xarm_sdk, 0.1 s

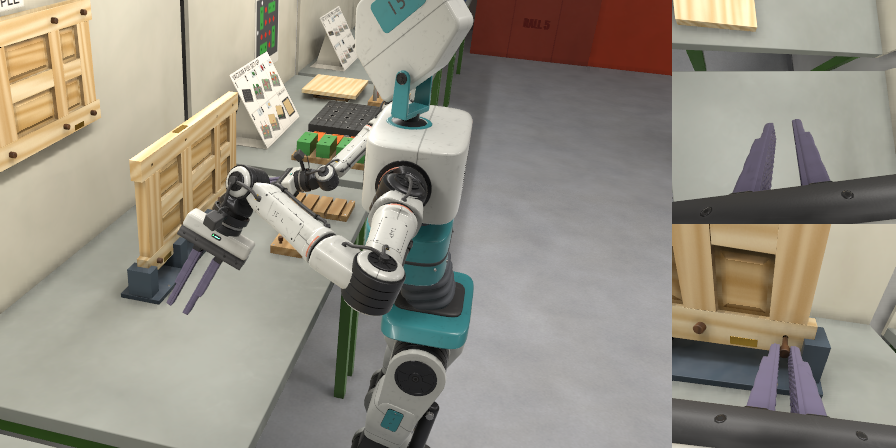R 580 -358 74, 97 0 -26, 0 -100 0, 13. L 401 487 214, 40 28 -87, 91 2 42, 23. Base. Camera -90 1496 939, 18 -88 -45, -97 -23 6
right.set_servo_cartesian([580.2, -357.6, 73.5, -179.4, -74.9, -0.8])
right.set_gripper_position(83)
left.set_servo_cartesian([401.1, 487.1, 214.5, 154.2, -14.1, 97.9])
left.set_gripper_position(150)
base.move(0.0, 0.0, 0.0)

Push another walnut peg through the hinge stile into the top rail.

right.set_servo_cartesian([588.0, -357.4, 73.6, -179.5, -74.8, -0.8])
right.set_gripper_position(0)
left.set_servo_cartesian([401.1, 487.2, 214.5, 154.2, -14.2, 97.9])
base.move(0.2, 0.0, 0.0)
